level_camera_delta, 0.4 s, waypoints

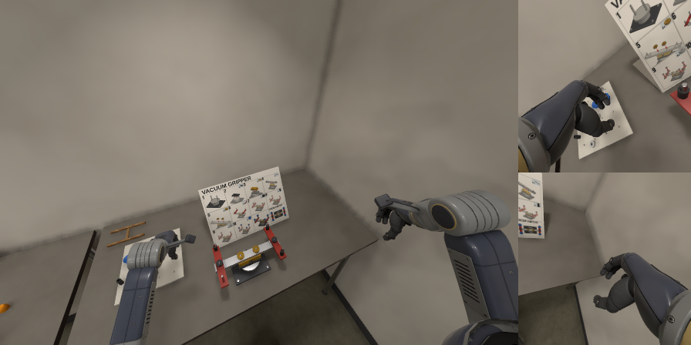R 365 436 299, 0 100 0, 33 0 94, 44, tips 15 18 124, 24 76 125, 6 76 125, -10 40 66, -22 39 59. L -321 638 336, -1 100 4, 41 4 -91, 29, tips 15 -25 125, 24 -69 126, 7 -68 125, -10 -40 66, -21 -39 59. Base. Camera 804, 0 61 79, 100 0 0

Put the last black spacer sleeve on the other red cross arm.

R499500500500500500501t500500500i500500500m500501500r500500500l500500500 L350540467497500500500t500500500i500501500m500500500r500500500l500500500 B500500500
